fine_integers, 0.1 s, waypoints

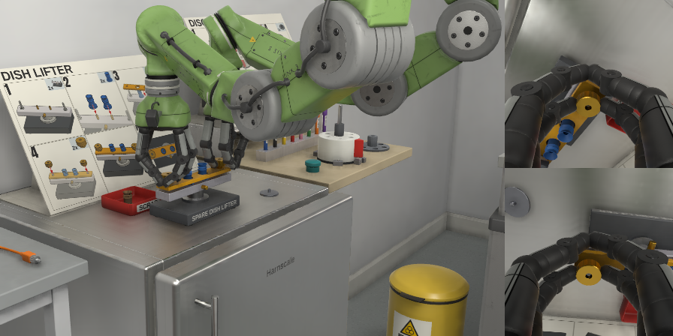R 490 -115 90, 0 0 -100, -4 100 0, 0, tips 18 -4 146, 18 7 146, -18 18 146, -18 -18 146. L 515 45 92, 0 0 -100, 91 42 0, 0, tips 19 5 145, 18 -6 146, -18 -18 146, -18 17 146. Base. Camera -213 927 422, 51 -82 -27, -85 -53 1
49029,-11467,8953,644,-31374,57,0,1844,-441,14573,1842,652,14587,-1842,1766,14606,-1842,-1834,14642,51466,4542,9201,-16922,-26444,71,0,1863,457,14535,1842,-551,14566,-1842,-1762,14570,-1842,1726,14611,0,0,0

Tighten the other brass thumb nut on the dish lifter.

48998,-11430,9047,636,-31381,53,49,1844,458,14140,1842,-658,13934,-1842,491,14134,-1842,-404,14108,52399,4766,9328,-22729,-21639,-49,0,1862,-1096,13659,1842,1856,13151,-1842,606,13529,-1842,-821,13463,37,-72,-1
